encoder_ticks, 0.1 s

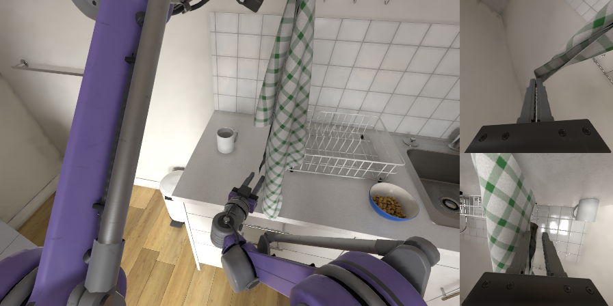R joints -40 23 145 -82 54 86, 530 37 130, 96 -24 -17, 24 97 0, 24. L joints 0 6 45 117 51 -60, 540 16 749, 66 -68 31, 62 26 -74, 2. Torso joints 332. Camera 37 18 707, 71 16 -69, 22 -98 0
1589,2313,3700,1111,2666,3031,24,2052,2121,2565,3383,2625,1369,2,332

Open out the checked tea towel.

1595,2322,3695,1112,2660,3030,24,2052,2121,2565,3384,2625,1369,0,332
